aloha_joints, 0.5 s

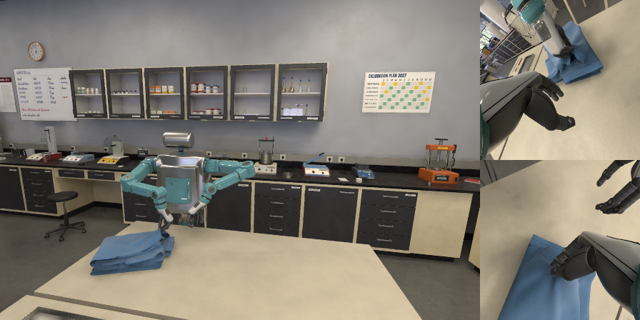R joints 83 3 -89 76 80 -80 -19, 441 31 133, 2 -48 -88, -3 88 -48, 0, tips 13 36 125, 21 48 125, 2 47 126. L joints 111 68 -123 125 78 -41 11, 407 236 166, -6 7 -100, -66 74 10, 51, tips 15 -14 125, 21 -80 125, 4 -80 125. Torso joints 341. Base. Camera 1601 683 778, -97 -15 -18, -16 99 1
[1.936, 1.189, -2.139, 2.177, 1.354, -0.710, 0.200, 0.53, 0.015, -0.014, 0.125, 0.021, -0.080, 0.125, 0.004, -0.080, 0.125, 1.445, 0.044, -1.549, 1.325, 1.396, -1.393, -0.328, 0.00, 0.013, 0.036, 0.125, 0.021, 0.048, 0.125, 0.002, 0.047, 0.126, 0.341, 0.000, 0.000, 0.000]

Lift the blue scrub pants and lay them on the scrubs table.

[1.939, 1.191, -2.138, 2.179, 1.355, -0.713, 0.200, 0.53, 0.015, -0.014, 0.125, 0.021, -0.080, 0.125, 0.004, -0.080, 0.125, 1.468, 0.045, -1.564, 1.331, 1.420, -1.385, -0.327, 0.00, 0.019, 0.067, 0.111, 0.019, 0.029, 0.115, 0.006, 0.037, 0.120, 0.340, 0.000, 0.000, 0.000]
